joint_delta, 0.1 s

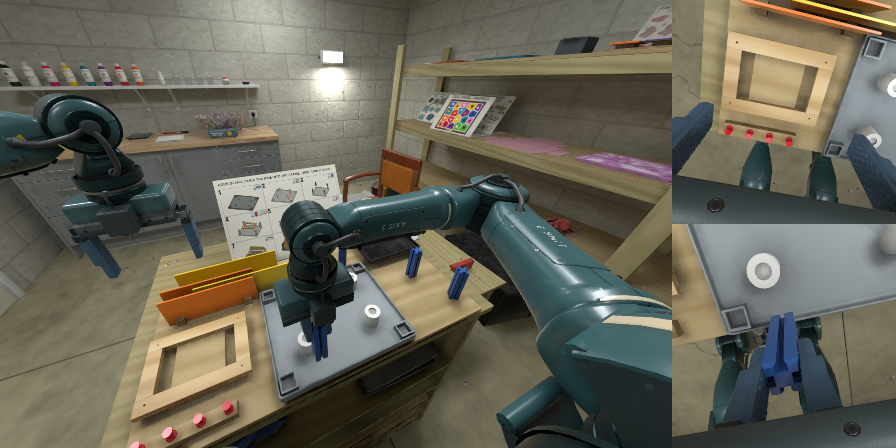R joints 89 36 -86 126 -88 93 89, 333 -94 170, 0 0 -100, 2 -100 0, 24. L joints 108 31 -93 88 -74 97 -123, 489 130 283, 0 0 -100, 0 -100 0, 110. Torso joints 406. Base. Head -23 33. Camera 111 -35 535, 77 -33 -54, -39 -92 0

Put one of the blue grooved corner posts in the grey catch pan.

R478411477472463482560486 L498501499502499498501500 T502 B500500500
